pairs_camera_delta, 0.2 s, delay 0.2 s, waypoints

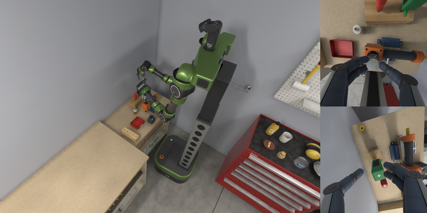R -195 -272 1802, -8 65 76, 71 57 -41, 45, tips 0 -32 145, 12 30 147, -12 30 146. L -135 -74 1722, -8 65 76, 57 -59 57, 23, tips 0 20 145, 12 -19 146, -12 -20 146. Base. Camera 2218, 8 -65 -76

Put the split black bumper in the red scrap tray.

R: position x=+12 y=+37 z=-20 rotation rx=-0.2 ry=+0.0 rz=+0.0 grip=-4 thumb thumb_x=+0 thumb_y=+3 thumb_z=+0 index index_x=+0 index_y=-3 index_z=+0 middle middle_x=+0 middle_y=-3 middle_z=+0 | L: position x=-3 y=-38 z=-58 rotation rx=-0.3 ry=+0.0 rz=-0.2 grip=-14 thumb thumb_x=+0 thumb_y=-10 thumb_z=-3 index index_x=+0 index_y=+7 index_z=-2 middle middle_x=+0 middle_y=+8 middle_z=-2 | base forward=+0 left=+0 turn_left=+0.0
